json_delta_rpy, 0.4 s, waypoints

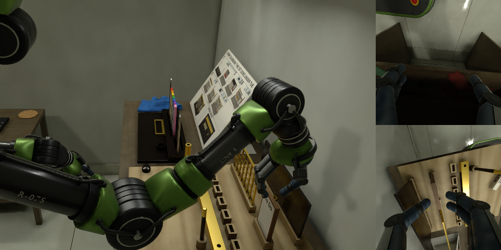R 693 -67 963, -9 10 -99, -99 11 10, 29, tips 0 -24 145, 12 22 147, -12 22 147. L 232 295 682, 48 0 -88, 0 100 -1, 126, tips 0 72 146, 12 -71 147, -12 -71 147. Base. Camera 384 -592 1423, 16 86 -48, 99 -14 7

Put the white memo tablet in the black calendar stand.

{"right": {"position": {"x": 0.1, "y": 4.8, "z": -26.1}, "rotation": {"roll": 0.1, "pitch": -0.1, "yaw": 0.0}, "thumb": {"thumb_x": 0.0, "thumb_y": -0.3, "thumb_z": 0.1}, "index": {"index_x": 0.0, "index_y": 0.5, "index_z": -0.2}, "middle": {"middle_x": 0.0, "middle_y": 0.0, "middle_z": -0.2}}, "left": {"position": {"x": 0.0, "y": -0.4, "z": 0.1}, "grip": 0.99, "thumb": {"thumb_x": 0.0, "thumb_y": -0.1, "thumb_z": -0.5}, "index": {"index_x": 0.0, "index_y": 0.7, "index_z": 0.1}, "middle": {"middle_x": 0.0, "middle_y": 0.2, "middle_z": 0.5}}, "base": {"forward": 0.0, "left": -0.1, "turn_left": 0.0}}
